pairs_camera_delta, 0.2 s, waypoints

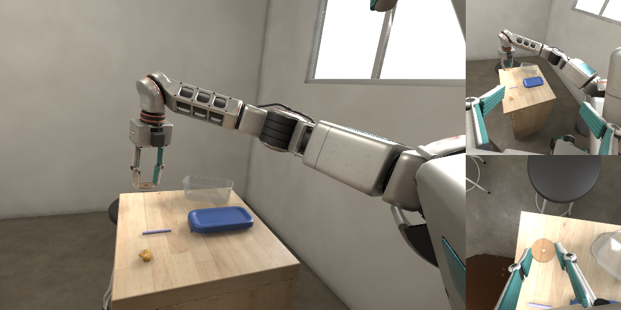R -253 74 747, -20 91 35, 74 -9 67, 49. L 14 -111 167, 5 27 96, 98 15 -10, 144. Camera 355, 10 -96 -25

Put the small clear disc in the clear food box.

R: position x=+60 y=-23 z=+18 rotation rx=-1.6 ry=+11.2 rz=+2.3 grip=-7 | L: position x=-2 y=+1 z=+1 rotation rx=-0.1 ry=+0.0 rz=-0.1
